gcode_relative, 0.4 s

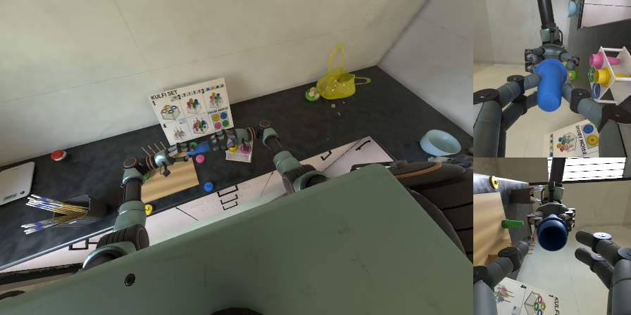R 509 -65 250, -1 100 0, 0 0 100, 54, tips 0 -36 146, 12 35 147, -12 35 147. L 510 43 249, 1 -100 0, 0 0 -100, 20, tips 0 18 145, 12 -20 147, -12 -18 146. Base. Head -20 61. Camera 116 -22 832, 45 -16 -88, -33 -94 0

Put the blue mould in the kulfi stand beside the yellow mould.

T1 G91 G1 X1.3 Y10.4 Z0.1 A0.1 B0.4 C1.0 S54.0
T2 G91 G1 X0.0 Y0.0 Z0.0 A0.0 B0.0 C0.0 S5.2
